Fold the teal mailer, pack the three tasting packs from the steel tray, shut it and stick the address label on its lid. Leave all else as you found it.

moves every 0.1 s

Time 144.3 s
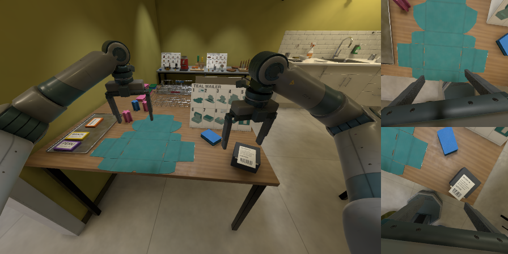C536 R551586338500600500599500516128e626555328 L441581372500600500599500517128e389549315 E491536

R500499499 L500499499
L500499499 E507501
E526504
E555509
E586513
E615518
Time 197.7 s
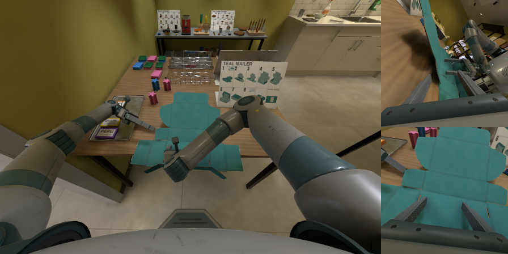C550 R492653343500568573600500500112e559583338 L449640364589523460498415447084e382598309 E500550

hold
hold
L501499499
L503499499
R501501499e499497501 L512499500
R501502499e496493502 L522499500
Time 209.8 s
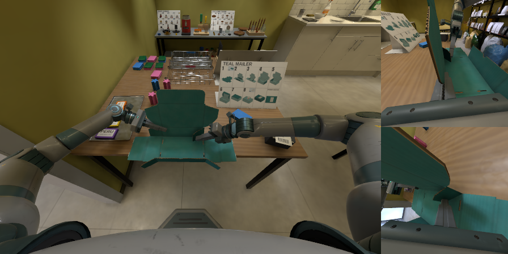C550 R513647350429566523568573500000e637576310 L470640363591542495499490401003e368602292 E500550

R525500482492493501500
R527499489492494501500e508460501
R527499495493495500500
R527499500494495500500
R527499503494495500500
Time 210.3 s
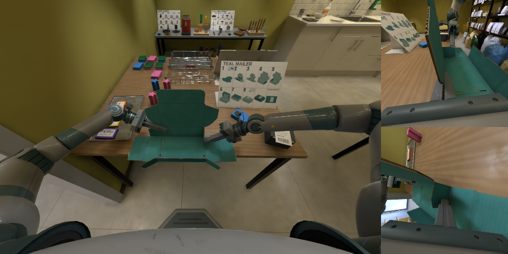C550 R525647348427567510568574498000e642562309 L470640363591542495499490401003e368602292 E500550

R527500506495495501500
R526499509496496501500
R522500509497497501500
R513499506
hold
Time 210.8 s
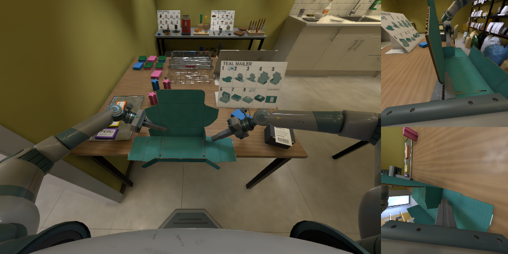C550 R534647351426567502567574497000e646568303 L470640363591542495499490401003e368602292 E500550

R501499500
hold
hold
R505498483
R510497466500501500500
R515496453500502500500e522489472
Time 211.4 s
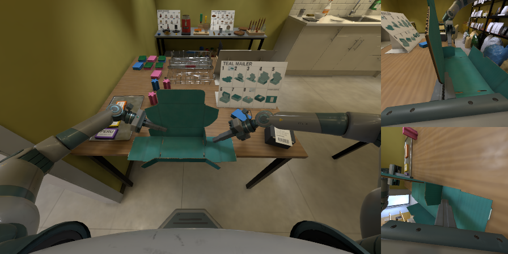C550 R535647346426567503567574497000e649567299 L470640362591542495499490401003e368602291 E500550

R516496451500503500500
R516499452500503500500
R514502453500502500500
R512503453500502500500
R510502455500502500500
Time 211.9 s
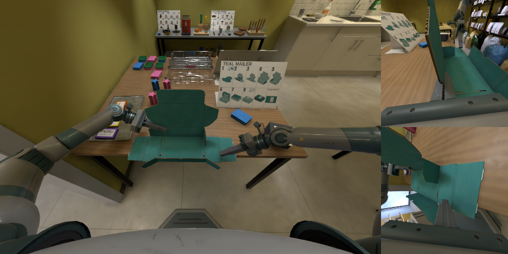C550 R542647326426567507567574495000e658563285 L470640363591542495499490401003e368602292 E500550

R509502454500502500500e514496472
R506501455499502500500
R498503457
R488505462499501500500
R478506471500501500500
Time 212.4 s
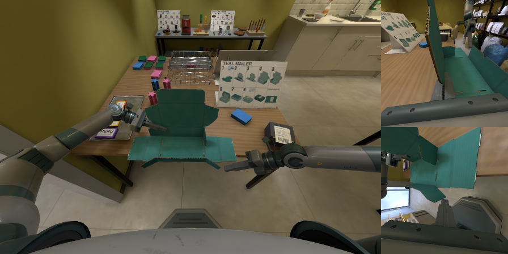C550 R543648308426567508567574492000e663564274 L470640363591542495499490400003e367602292 E500550

R470506480
R464506492
R463505502
R478501512
R497497519500499500500
